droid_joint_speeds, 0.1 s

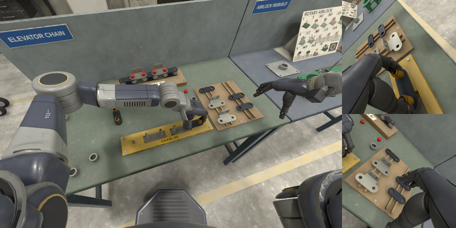R joints 85 68 -60 104 83 -87 -15, 432 -369 1042, 0 0 -100, 90 43 0, 96, tips 15 -12 123, 21 106 124, 4 106 125, -13 107 122, -28 104 102. L joints 14 82 -101 90 74 -42 10, 440 -105 907, 3 1 -100, -32 95 0, 74, tips 15 -5 126, 25 -93 127, 6 -95 126, -10 -43 56, -22 -42 51. Torso joints 585. Base. Head 0 54. Camera 107 -2 1436, 58 0 -81, 0 -100 0

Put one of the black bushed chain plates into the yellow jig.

[0.00, 0.00, 0.00, 0.00, 0.00, 0.00, 0.00, 0.00, 0.000, 0.000, 0.000, 0.000, 0.000, 0.000, 0.000, 0.000, 0.000, 0.000, 0.000, 0.000, 0.000, 0.000, 0.000, 0.01, -0.06, -0.03, -0.03, -0.04, 0.04, -0.02, 0.39, 0.000, 0.000, 0.000, 0.000, 0.000, 0.000, 0.000, 0.000, 0.000, 0.000, 0.000, 0.000, 0.000, 0.000, 0.000, 0.000, 0.000, 0.000, 0.00, 0.00, 0.00]
